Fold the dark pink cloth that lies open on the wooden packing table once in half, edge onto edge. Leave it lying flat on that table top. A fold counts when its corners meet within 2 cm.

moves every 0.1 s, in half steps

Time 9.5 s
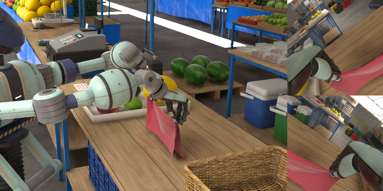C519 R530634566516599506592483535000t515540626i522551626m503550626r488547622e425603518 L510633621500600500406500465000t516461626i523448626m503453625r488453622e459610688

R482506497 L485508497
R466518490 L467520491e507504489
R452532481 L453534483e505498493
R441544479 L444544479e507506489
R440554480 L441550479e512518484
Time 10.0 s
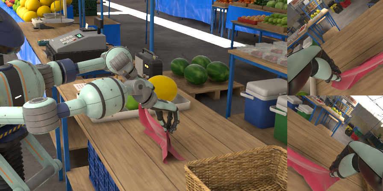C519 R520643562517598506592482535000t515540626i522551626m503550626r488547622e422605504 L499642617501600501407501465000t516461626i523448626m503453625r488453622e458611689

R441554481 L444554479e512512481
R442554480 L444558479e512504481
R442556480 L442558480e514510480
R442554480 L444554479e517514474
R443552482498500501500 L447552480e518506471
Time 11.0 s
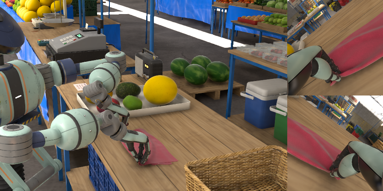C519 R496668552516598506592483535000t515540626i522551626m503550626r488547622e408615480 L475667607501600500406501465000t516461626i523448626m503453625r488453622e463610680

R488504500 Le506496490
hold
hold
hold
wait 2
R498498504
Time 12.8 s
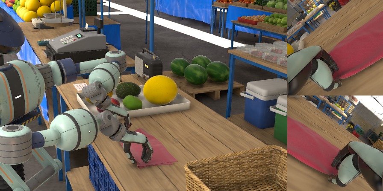C519 R495668553516599506592483535022t515528624i521564625m504565625r487566621e408616480 L475667607500600500406500465023t515472624i521434625m504435625r488435622e463609679

R496498500 L496498500
R491486501 L493484500e503490494
R487468498 L489468497e501466490
R483446498 L484448496e497444488
R479430496 L480430493e492428486
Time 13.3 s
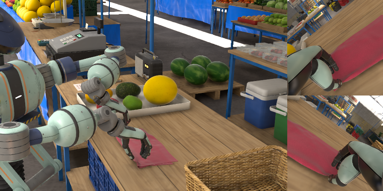C519 R494662552516599506592483535023t515528625i521565626m504565626r488566621e407612478 L473661607500600500406500465023t515472624i521434625m504434625r488434622e463602679

R475420493 L476418491e484414481
R470418492 L471416489e479414480
R462422490 L462422487e477422476
R454430485 L454430485e479432473
R450446485 L451444482e479436468
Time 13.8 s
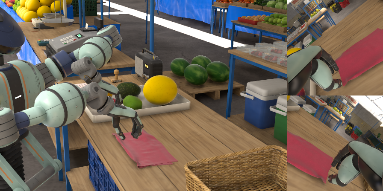C519 R485641549516599506592483535023t515528625i521566626m504566626r488566621e400600474 L465640604501600500406501465023t515472624i521434625m504434625r488434622e456579675

R453460486 L453460483e481446467
R469478490 L468478489
R487492498
hold
hold
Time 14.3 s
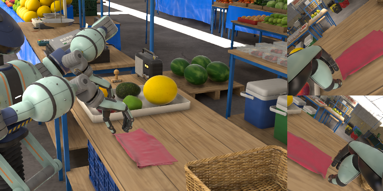C519 R479635547516599506592483535023t515528625i521566626m504566626r488566621e395598470 L458635601500600500406500465023t515472624i521434625m504434625r488434622e452570671

hold
hold
hold
L496496500
hold
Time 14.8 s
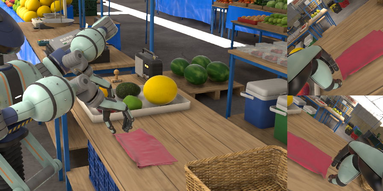C519 R479635547516599506592483535023t515528625i521566626m504566626r488566621e395598470 L458635601500600500406500465023t515472624i521434625m504434625r488434622e452570671

hold
hold
R519516510t500502500i500499500m500499500r500498500 L514516508t500499500r500502500
R541534515 L532534516t500495499i500503500m500501500
R550550519r500499500 L540552521t500499500i500501500
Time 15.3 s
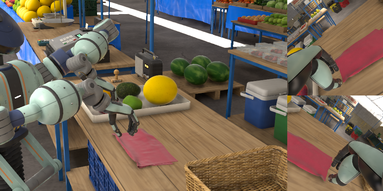C519 R485640549516599506592483535020t515529625i521565626m504565626r488565621e399600473 L463640603500600500406500465020t515470624i521436625m504434625r488435622e453573673

R547558517 L539560519501500497500t500498500i500501500
R534562515 L527562514502500492500t500495499i500503499m500502499
R524562509 L517560509504500486500t500501500i501500500m500501500e525530476
R516558507 L508558507504500484500i500499500e527522466
R510554506 L506554506504500484500
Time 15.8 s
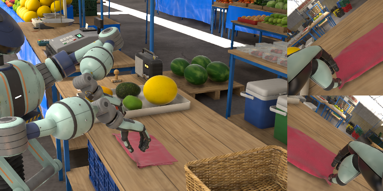C519 R493657551516599506592483535020t515529625i521565626m504565626r488565621e406609478 L470657606510599504407510465019t515470624i521436625m504436625r488436622e459582672

R507548505 L502548503506500487500
R502544503 L499544503504500491500
R499536503 L498536501501500495500
R497530502 L497530499
R497522502 L497524499501500497500
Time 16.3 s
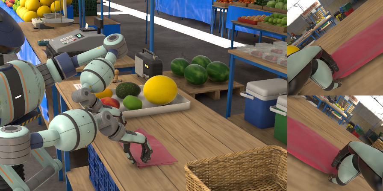C519 R495668552516599506592483535020t515529625i521565626m504565626r488565621e407616479 L471668607516599506408517465020t515470624i521436625m504436625r488436622e464588664

R497518502 L497516502
L497508502
hold
Lt500501501
Rt500499500
Rt500501500i500498500m500498500r500499500 Li500501500m500501500r500503500
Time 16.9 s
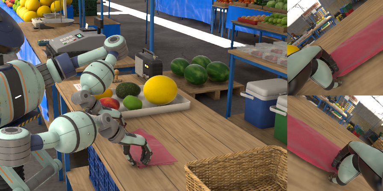C519 R495669552516599506592483535019t515530624i521564626m504564626r488565621e407617479 L471669607517598506408518465019t515470624i521436625m504436625r488436622e465590663

Rt500505500i500494500m500494500r500496500 Lt500497500i500504500m500505500r500506500
Rr500496500 Lt500496500r500506500
Rt500505500i500494500m500494500r500495500 Lt500495500i500504500m500505500r500506499
Rt500504500i500494500m500494500r500495500 Lt500496500i500504500m500505500r500506499
Rt500504500i500494500m500494500r500495500 Lt500496500i500504500m500505500r500506500
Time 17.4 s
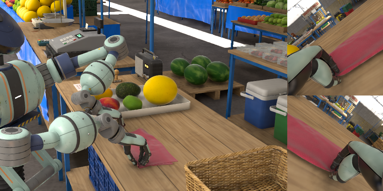C519 R495670552516599506592483535004t515536625i521556626m504555626r488558621e407617479 L471669607517598506408518465008t516465624i521442625m504443625r487446621e465590663

Rt500505500i500493500m500494500r500495500 Lt500496500i500505500m500505500
Rt500505500i500493499m500494500r500495500 Lt499496500i500505500m500505500r500505500
Rt500505500i500493499m500494500r500495500 Lt499496500i500505500m500505500r500505500
Rt500507499i500494498m500495499r500495500 Lt500495500i500505500m500505500
Rt500507498m500497498r500495500 Lt500495500i500506499m500505500
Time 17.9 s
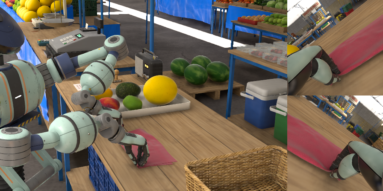C519 R495669552516599506592483535000t515539626i522552626m504550627r488550622e407617479 L471669607517598506408518465000t515461625i521447626m504450626r487452622e465590663

Rt501511496i499492497m501496497 Lt500493499i500507498
Rt501516494i499490496m501495497 Lt500494498i500505498m500502498
L497502499t500489496i499508497m500504497
Lt501485494i499510496m500505497
hold
Lt501485495
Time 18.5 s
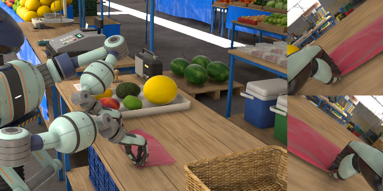C519 R495670552516599506592483535000t515539625i523551626m504550626r488547622e407617479 L471669607517598506408518465000t516460625i522448626m504452625r487453622e465590663

hold
hold
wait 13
R497488502 L498488501
R497472502 L498472501e492484507
R497454502 L498456501499498503500e485474511
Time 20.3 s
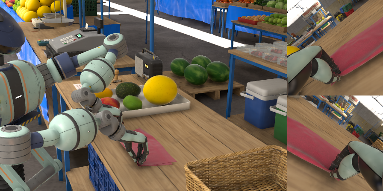C519 R495666552516599506592483535000t515539625i523550626m504550626r488547622e407615479 L471665607516598507408517465000t516460625i522448626m504452625r487453622e464588664

R497442502498500504500 L497442499498498504500
R498430501496500509500 L500430500495500507500
R500424504495500512500 L504424502495500512500
R500420504495500515500 L504420502495500515500
R499418505495500515500 L503420501495500515500e473480534
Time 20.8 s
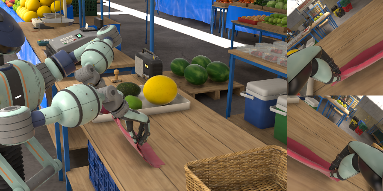C519 R495646552506600502593494535000t515540625i523551626m504550626r488547622e409603483 L472646607506600502407507464000t516460625i522448626m504452625r487453622e456580675

R498422504495500512500 L503424501495500512500e478482522
R498430504496500509500 L504430502496500509500e485488513
R498444501497500506500 L503442501499500505500e493490504
R499458503 L503458501e499492494
R498476501 L500476500
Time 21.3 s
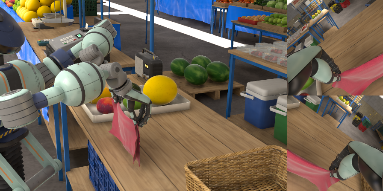C519 R495631552500600499594501535000t515540625i523551626m504550626r488547622e410593488 L473630607500600500407500464000t516460625i522448626m504452625r487453622e450575681

L497492499500500500500
hold
hold
hold
hold
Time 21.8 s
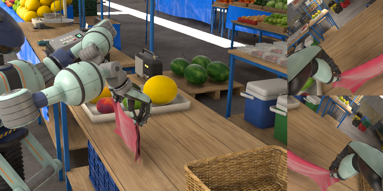C519 R495631552500600499594500535000t515540625i523551626m504550626r488547622e410593488 L473630607500600500407500464000t516460625i522448626m504452625r487453622e450575681

hold
L499500503
hold
hold
L496498500
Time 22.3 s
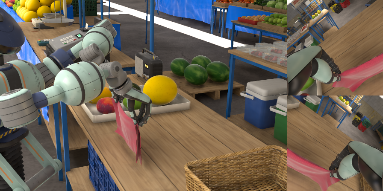C519 R495631552500600499594500535000t515540625i523551626m504550626r488547622e410593488 L474631607500600500407500464000t516460625i522448626m504452625r487453622e450575681

hold
hold
hold
hold
hold
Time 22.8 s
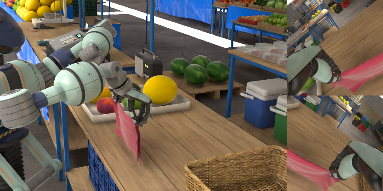C519 R495631552500600499594500535000t515540625i523551626m504550626r488547622e410593488 L473631607500600500407500464000t516460625i522448626m504452625r487453622e450575681

hold
hold
hold
hold
hold
hold
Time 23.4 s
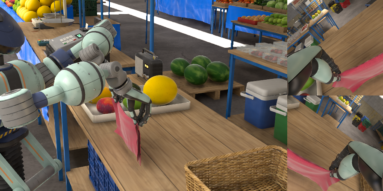C519 R495631552500600499594500535000t515540625i523551626m504550626r488547622e410593488 L473631607500600500407500464000t516460625i522448626m504452625r487453622e450575681

hold
hold
hold
hold
R502504503 L502504503
R508512507 L507508505
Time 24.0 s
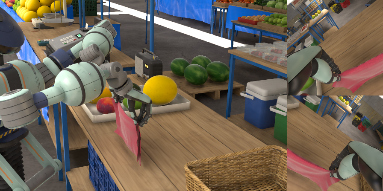C519 R496631553500600500594500535000t515540625i523551626m504550626r488547622e410593489 L474631607500600500407500464000t516460625i522448626m504452625r487453622e450576682

R512516509 L514510508
R513516511 L515510510
R513514511 L511510512
R509514511 L510508513
R504514511 L504508511
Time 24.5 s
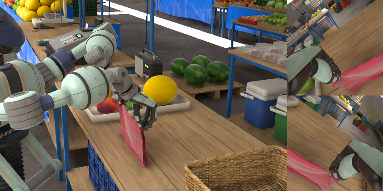C519 R500636555500600499594501535000t515540625i523551626m504550626r488547622e413596492 L478634610500600500407500464000t516460625i522448626m504452625r487453622e450579684

R502514511 L501508509
R500510507 L500506507
R498506504 L499502505
hold
hold
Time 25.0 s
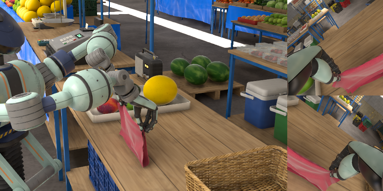C519 R500638556500600499594500535000t515540625i523551626m504550626r488547622e414597493 L479636611500600500407500464000t516460625i522448626m504452625r487453622e450581686

R497498502 L497498499
hold
R497498502
hold
hold
L497498502
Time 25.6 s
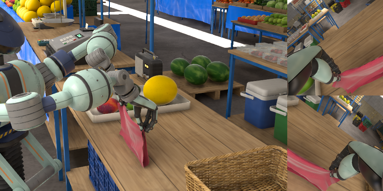C519 R500638557500600499594500535000t515540625i523551626m504550626r488547622e414597493 L479636611500600500407500464000t516460625i522448626m504452625r487453622e450581686

R492498507 L495498507
R489498513 L492498514
R488498516 L489498518
R488498516 L491498517
R493498511 L494498510
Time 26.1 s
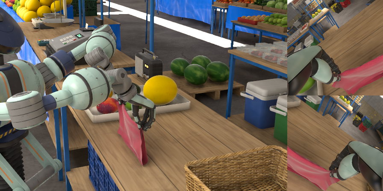C519 R499638560500600499594500535000t515540625i523551626m504550626r488547622e415596494 L477636615500600500407500464000t516460625i522448626m504452625r487453622e449582689

R496500505
hold
hold
R496498500 L496498500
hold
hold
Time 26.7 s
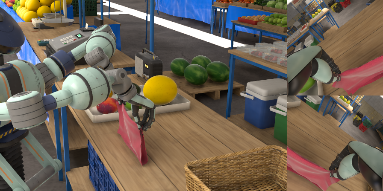C519 R499638560500600499594500535000t515540625i523551626m504550626r488547622e415596494 L477636615500600500407500464000t516460625i522448626m504452625r487453622e449582689

R506504506 L507506505
R515510510 L520512511
R523520512 L528522516
R527526514 L533530518
R528534516501500497500 L537536520499500503500e508520502
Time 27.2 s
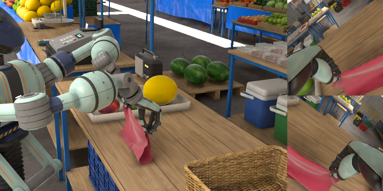C519 R505643563500600500594500535000t515540625i523551626m504550626r488547622e418599498 L485642618500600500407500464000t516460625i522448626m504452625r487453622e449587692

R526538517502500496500 L537540520497500506500
R525540515501500495500 L535542521495500507500
R523542516501500495500 L535546521495500507500
R523544516501500495500 L535548521496500509500
R522546515501500495500 L533548520496500509500
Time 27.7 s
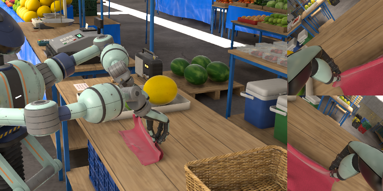C519 R513656567504600501593496535000t515540625i523551626m504550626r488547622e422607504 L495654623491600497407490464000t516460625i522448626m504452625r487453622e449595696

R522542515501500495500 L532546519496500509500
R520540514501502495500 L529544518497500506500
R517534513501502495500 L523538516499500505500
R513530511502500496500 L520532514498500504500
R510522510 L516524512498500504500
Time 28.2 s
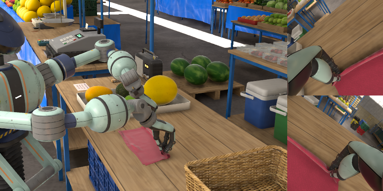C519 R519666570507600503593492535000t515540625i523551626m504550626r488547622e425614510 L503666627485599494408484465000t516460625i522448626m504452625r487453622e450600697

R507516508 L512518509
R503506505 L505510504
R497502502 L499500503
hold
hold
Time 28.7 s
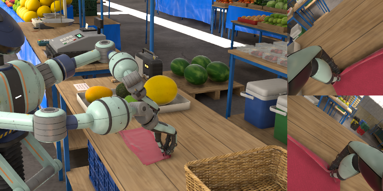C519 R520668571507600503593492535000t515540625i523551626m504550626r488547622e425616512 L504667628484599494408483465000t516460625i522448626m504452625r487453622e450602698

hold
hold
R500494504
R506492506
R508494507
R508498507
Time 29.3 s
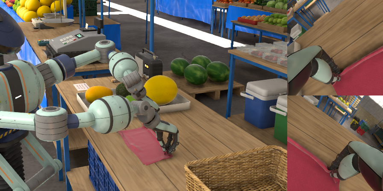C519 R522667572507600503593492535000t515540625i523551626m504550626r488547622e426616515 L504667628484599494408483465000t516460625i522448626m504452625r487453622e450602698

hold
hold
hold
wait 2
R496496500
hold
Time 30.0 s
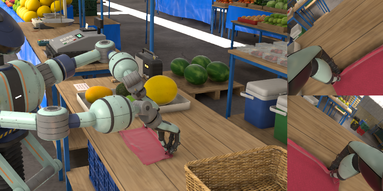C519 R524667572507600503593492535000t515540625i523551626m504550626r488547622e426616517 L504667628484599494408483465000t516460625i522448626m504452625r487453622e450602698

R496496500
hold
hold
Rt501514495i498491497
Rt501508497i498497499m500500499r499504501 Lt500492497i498505498m500499499r500496500
Rt501497499i499507500m500510500r499514501 Lt499504499i499494500m500489500r500487500
